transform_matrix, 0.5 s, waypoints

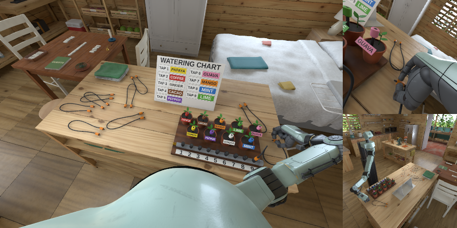R 586 -457 846, 2 15 -99, 97 22 6, 0, tips 22 41 128, 25 67 131, 8 54 76, -13 51 68. Base. Camera 103 18 1548, 59 15 -79, 25 -97 0
matrix: -0.229 0.973 0.022 0.586 0.964 0.223 0.147 -0.457 0.138 0.055 -0.989 0.846; gripper: 0.000; thumb: 0.022 0.041 0.128; index: 0.025 0.067 0.131; middle: 0.008 0.054 0.076; ring: -0.013 0.051 0.068
base: 0.000 0.000 0.000

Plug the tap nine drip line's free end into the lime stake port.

matrix: -0.272 0.954 0.127 0.587 0.960 0.279 -0.037 -0.455 -0.071 0.112 -0.991 0.881; thumb: 0.023 0.048 0.126; index: 0.026 0.060 0.127; middle: 0.008 0.054 0.075; ring: -0.013 0.051 0.069
